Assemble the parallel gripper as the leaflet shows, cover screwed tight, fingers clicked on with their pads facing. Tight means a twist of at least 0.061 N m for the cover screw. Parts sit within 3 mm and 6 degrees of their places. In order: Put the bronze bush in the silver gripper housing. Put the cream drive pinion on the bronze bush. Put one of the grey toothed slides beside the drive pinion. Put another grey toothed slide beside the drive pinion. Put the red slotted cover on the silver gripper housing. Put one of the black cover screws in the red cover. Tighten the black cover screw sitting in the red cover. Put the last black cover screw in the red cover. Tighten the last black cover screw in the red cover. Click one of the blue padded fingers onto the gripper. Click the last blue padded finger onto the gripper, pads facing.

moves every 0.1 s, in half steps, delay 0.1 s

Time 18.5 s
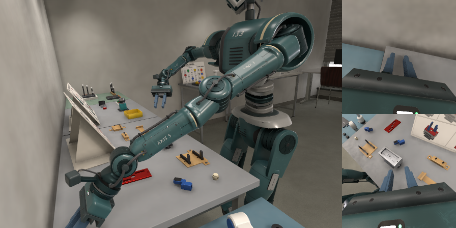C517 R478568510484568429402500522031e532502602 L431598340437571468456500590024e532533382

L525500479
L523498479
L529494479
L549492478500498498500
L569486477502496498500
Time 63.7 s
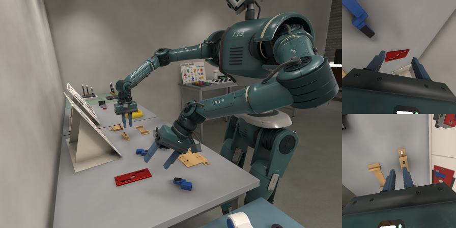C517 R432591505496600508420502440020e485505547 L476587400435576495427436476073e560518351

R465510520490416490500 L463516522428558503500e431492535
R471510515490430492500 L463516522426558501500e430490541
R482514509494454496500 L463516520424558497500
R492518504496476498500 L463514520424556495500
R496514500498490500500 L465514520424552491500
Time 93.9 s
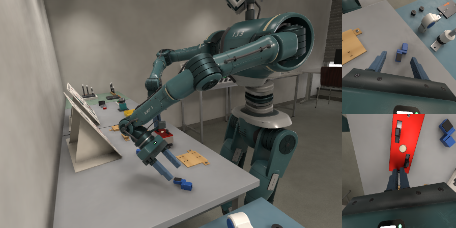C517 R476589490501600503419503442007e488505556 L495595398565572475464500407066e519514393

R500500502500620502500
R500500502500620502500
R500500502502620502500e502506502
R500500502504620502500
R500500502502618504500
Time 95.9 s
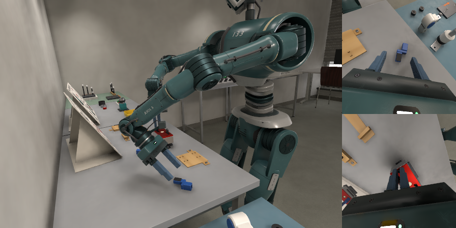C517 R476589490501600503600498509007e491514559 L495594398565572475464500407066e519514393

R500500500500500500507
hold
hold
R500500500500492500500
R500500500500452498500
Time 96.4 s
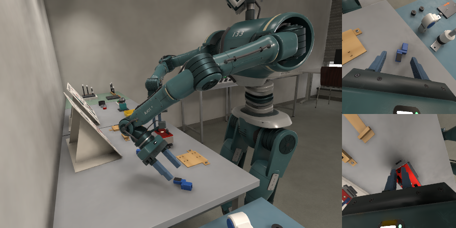C517 R476589490501600503600499509014e491514559 L495594398565572475464500407066e519514393

R500500500500408498500e496486498
R500500500498384496500
R500500500498380496500
R500500500498380498500
R500500500498382498500e496486496
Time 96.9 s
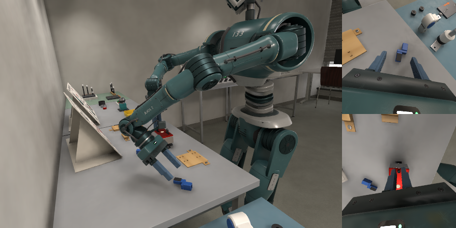C517 R475589490502600502557497582014e490511559 L495594398565572475464500407066e519514393

R500500500500382498500
R500498500500380498500
R500500500498380496500
R500500500498382496500e496484496
R500500500498382498500
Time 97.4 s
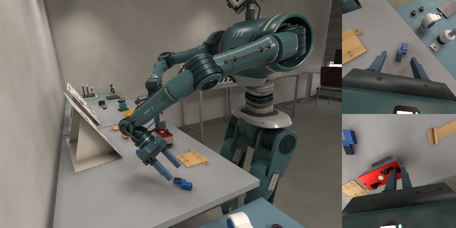C517 R476589490502600503454499589014e489508558 L495594398565572475464500407066e519514393

R500498498498380498500
R500500500500380496500
R500500500500380496500
R500500500498380498500
R500500500498382498500e498488498
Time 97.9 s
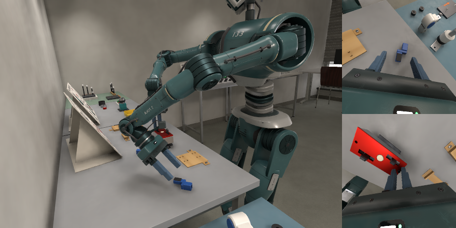C517 R476589490502600503400502501014e488506557 L495594398565572475464500407066e519514393

R500500502498382496500
R500500500498380496500
R500500500498382498500
R500500500498382498500e498490496
R500500500500380498500
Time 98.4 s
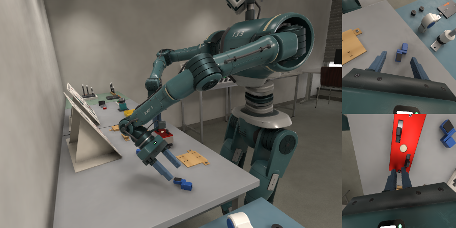C517 R476589490501600502451503413014e488504556 L495594398565572475464500407066e519514393

R500500500500380496500
R500500500500380496500
R500500500498382498500e498488496
R500500500498382498500
R500500500500388498500
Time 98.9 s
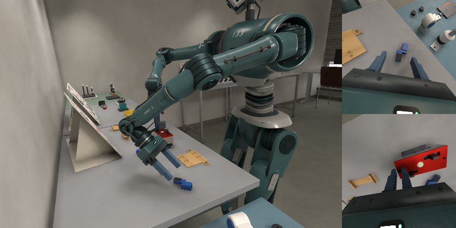C517 R476589490501600502554501416014e487501555 L495594398565572475464500407066e519514393

R500500500500428498500
hold
R500500500500496500500
hold
R500500500500500500486
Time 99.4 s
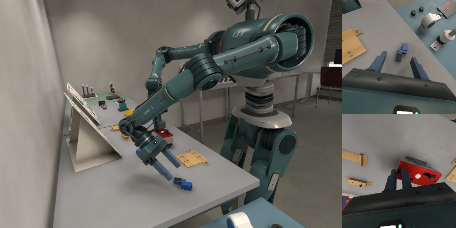C517 R476589490501600503584500446014e487501555 L495594398565572475464500407066e519514393

hold
hold
hold
R500500500500508500500
R500500500500548500500
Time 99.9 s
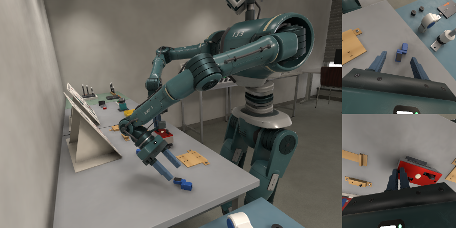C517 R476589490501600503584500446007e487501555 L495594398565572475464500407066e519514393

R500500500502592502500
R500500500502614502500e500500500
R500500500502618504500
R500500500502620504500
R500500500500620504500
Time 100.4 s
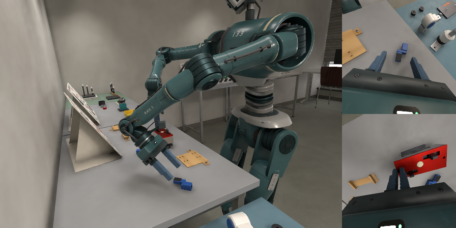C517 R476589490501600503513503401007e488502555 L495594398565572475464500407066e519514393

R500500500500618502500
R500500502502618502500
R500500502502620502500e502506504
R500500502502620504500
R500500502502620504500
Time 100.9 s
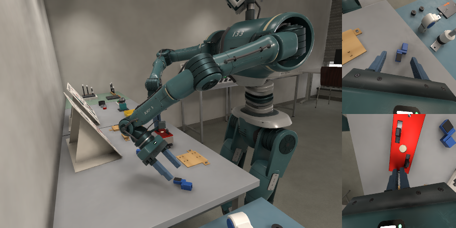C517 R476589490502600502419503442007e488505556 L495594398565572475464500407066e519514393

R500500502502620504500e502508504
R500500502502620502500
R500500502502618502500
R500500502502618504500e500502500
R500500502502620504500
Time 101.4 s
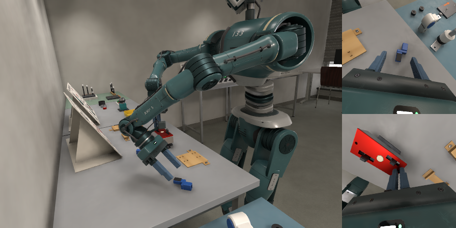C517 R475589490502600502410501544007e489507557 L495594398565572475464500407066e519514393

R500500502502620502500
R500500502502620502500
R500500502502620502500
R500500502502618504500
R500500502502618502500e502506502
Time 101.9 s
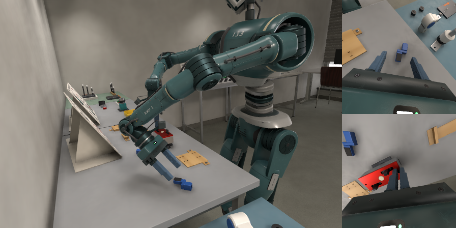C517 R475589490502600502497498600007e490510558 L495594398565572475464500407066e519514393

R500500502502620502500
R500500500502620502500
R500500500502620502500
R500500500502620502500
R500500500502610502500e502508502
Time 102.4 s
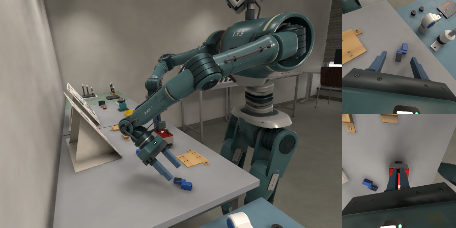C517 R475589490502600502587497549007e491513559 L495594398565572475464500407066e519514393

R500500500502570502500
R500500500500528502500
hold
R500500500500500500500
R500500500500498500510
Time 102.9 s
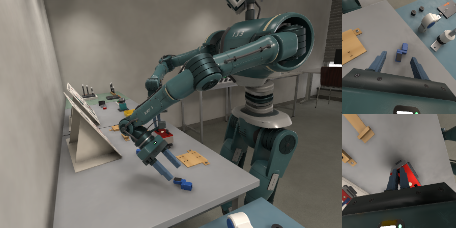C517 R476589490501600502600499509007e491514559 L495594398565572475464500407066e519514393

R500500500500500500507
hold
hold
R500500500500492498500
R500500500500452498500
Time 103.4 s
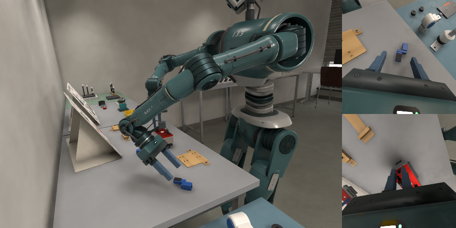C517 R476589490501600502600498509014e491514559 L495594398565572475464500407066e519514393

R500500500500408498500
R500500500498384498500e496484498
R500500500498380498500
R500498500498380498500
R500500500500382498500
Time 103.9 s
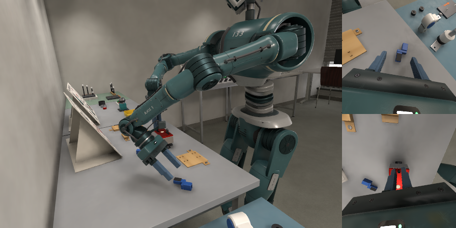C517 R476589490501600503557497582014e490511559 L495594398565572475464500407066e519514393

R500500500500382498500
R500500500498380496500e496484496
R500500500498380496500
R498498500498380498500
R502500500498382498500
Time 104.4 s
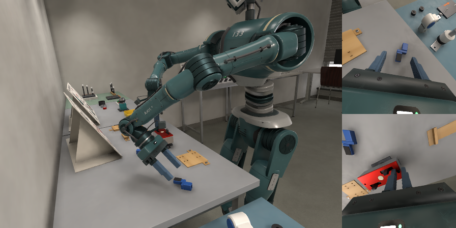C517 R475589490502600503454498589014e489508558 L495594398565572475464500407066e519514393

R500500500500382498500
R500500500500380496500e496486494
R500500498500380496500
R500500500498382498500
R500500500498380498500
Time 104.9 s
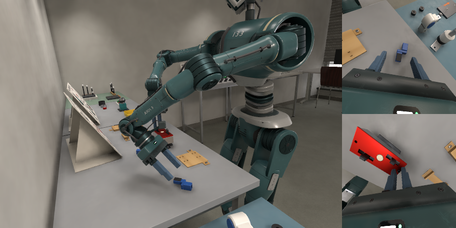C517 R476589490502600503400502502014e488506557 L495594398565572475464500407066e519514393

R500500500498380496500
R500500500500380496500e496488492
R500500500500382496500
R500500500498382498500
R500500500498382496500
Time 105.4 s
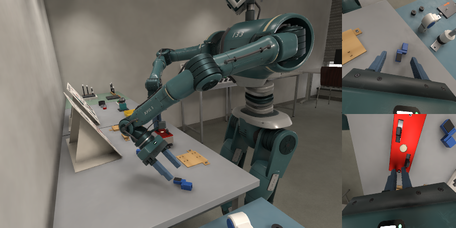C517 R476589490502600503451504413014e488504556 L495594398565572475464500407066e519514393

R500500500498380496500e498490494
R500500500498380498500
R500500500498380498500
R500500500500382498500
R500500500500390498500
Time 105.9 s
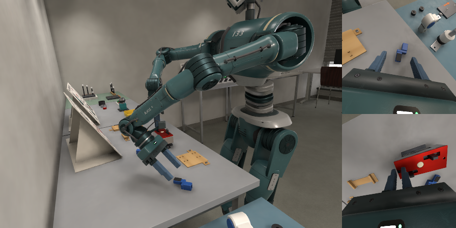C517 R476589490501600502554501416014e488502555 L495594398565572475464500407066e519514393

R500500500500428498500
hold
hold
R500500500500500500500
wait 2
R500500500500500500486
